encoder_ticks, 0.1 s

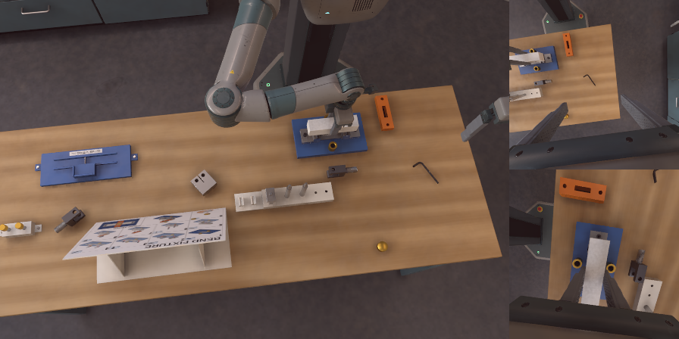R joints 85 29 -86 127 -94 94 8, 454 -81 99, 1 0 -100, 100 0 1, 40. L joints 117 36 -94 81 -70 105 -133, 644 249 376, 0 0 -100, 0 100 0, 128. Torso joints 677. Base. Camera 1017 -410 1413, -32 4 -95, 12 99 0
3012,2379,1068,3493,984,3116,2137,40,3385,2455,976,2969,1255,3243,535,128,677,0,0,2048

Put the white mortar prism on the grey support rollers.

3011,2372,1065,3484,985,3118,2135,30,3385,2456,976,2969,1255,3243,535,128,677,0,0,2048
